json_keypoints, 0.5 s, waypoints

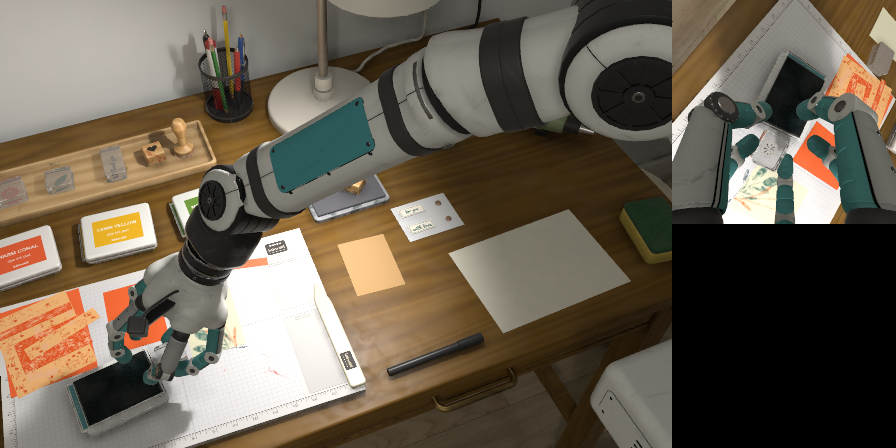R 437 618 823, -2 54 -84, 96 -22 -16, 52, tips 0 -33 146, 32 -10 146, 20 27 146, -20 29 147, -33 -12 147. Camera -65 578 1589, 60 -24 -76, -37 -93 -1
{"arm": {"points": [439.2, 553.8, 924.2, 402.6, 625.9, 828.6, 471.6, 610.1, 817.2], "thumb": [0.0, -32.8, 146.4], "index": [32.0, -10.4, 146.1], "middle": [19.8, 26.8, 146.2], "ring": [-19.6, 29.5, 146.8], "little": [-32.6, -12.2, 146.8]}}

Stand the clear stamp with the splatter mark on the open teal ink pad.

{"arm": {"points": [440.1, 556.4, 926.4, 403.3, 628.4, 830.8, 472.5, 612.6, 819.3], "thumb": [0.0, -33.8, 146.8], "index": [32.5, -10.4, 146.4], "middle": [20.2, 27.4, 145.7], "ring": [-20.4, 25.5, 146.2], "little": [-32.7, -8.8, 146.3]}}
